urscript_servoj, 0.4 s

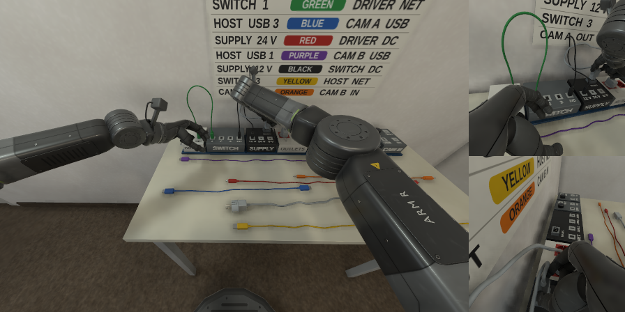R joints 103 -2 -95 35 50 -95 143, 745 -145 114, 54 -5 -84, -13 -99 -2, 10, tips 13 29 124, 15 62 126, 7 45 63, -10 43 56, -22 42 51. L joints 107 54 -99 107 80 -31 75, 572 107 128, 0 -71 -71, -100 0 0, 46, tips 15 -16 125, 24 -77 125, 6 -77 125, -10 -40 66, -21 -39 60. Torso joints 182. Base. Head 0 35. Camera 165 2 466, 71 0 -70, 0 -100 0
servoj([1.7987, -0.0267, -1.6594, 0.6135, 0.8665, -1.6667, 2.4960]) # right
rq_move(229) # right
set_thumb([0.013, 0.029, 0.124]) # right
set_index([0.015, 0.062, 0.126]) # right
set_middle([0.007, 0.045, 0.063]) # right
set_ring([-0.010, 0.043, 0.056]) # right
set_little([-0.022, 0.042, 0.051]) # right
servoj([1.8627, 0.9505, -1.7227, 1.8590, 1.3976, -0.5488, 1.3047]) # left
rq_move(132) # left
set_thumb([0.015, -0.016, 0.125]) # left
set_index([0.024, -0.077, 0.125]) # left
set_middle([0.006, -0.077, 0.125]) # left
set_ring([-0.010, -0.040, 0.066]) # left
set_little([-0.021, -0.039, 0.060]) # left
set_torso([0.182])
set_base([0.000, 0.000, 0.0000])
set_head([0.0017, 0.6107])

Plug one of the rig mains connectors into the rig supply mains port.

servoj([1.7998, 0.0366, -1.6623, 0.7494, 0.8473, -1.6600, 2.5333]) # right
rq_move(255) # right
set_thumb([0.019, 0.062, 0.111]) # right
set_index([0.022, 0.028, 0.110]) # right
set_ring([-0.011, 0.043, 0.056]) # right
set_little([-0.021, 0.041, 0.051]) # right
servoj([1.8625, 0.9509, -1.7227, 1.8588, 1.3983, -0.5485, 1.3038]) # left
set_thumb([0.015, -0.016, 0.124]) # left
set_base([0.000, 0.000, 0.0002])
